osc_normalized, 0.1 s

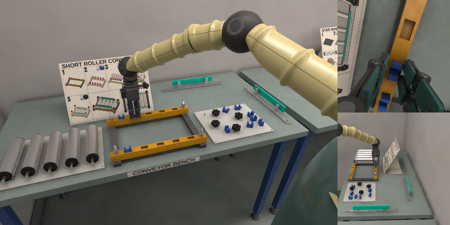R 932 93 61, 0 0 -100, -98 19 0, 27. Base. Camera 67 340 659, 74 -37 -56, -45 -89 -2

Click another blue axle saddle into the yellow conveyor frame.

[0.000, 0.001, -0.003, -0.001, 0.006, -0.003, 0.51, 0.000, 0.000, 0.000]
